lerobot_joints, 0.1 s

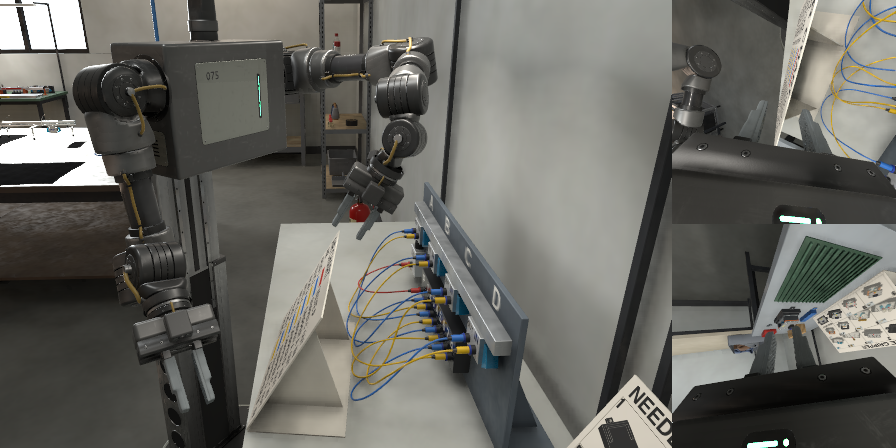R joints 6 -4 40 123 -28 -75 13, 493 -475 260, 70 -32 -64, 42 91 0, 24. L joints 97 2 -103 80 -67 37 112, 457 -31 357, -43 -24 -87, 76 42 -50, 45. Torso joints 933. Base. Camera 962 -823 731, -52 77 -37, 83 56 0
{"right_j1.pos": 5.8, "right_j2.pos": -3.8, "right_j3.pos": 39.8, "right_j4.pos": 122.9, "right_j5.pos": -27.7, "right_j6.pos": -75.0, "right_j7.pos": 12.5, "right_grip.pos": 21, "left_j1.pos": 96.8, "left_j2.pos": 2.3, "left_j3.pos": -103.5, "left_j4.pos": 80.1, "left_j5.pos": -67.4, "left_j6.pos": 37.1, "left_j7.pos": 111.5, "left_grip.pos": 41, "t1.pos": 932.6, "forward.pos": 0.0, "left.pos": 0.0, "turn_left.pos": 0.0}

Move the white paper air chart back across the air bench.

{"done": true}
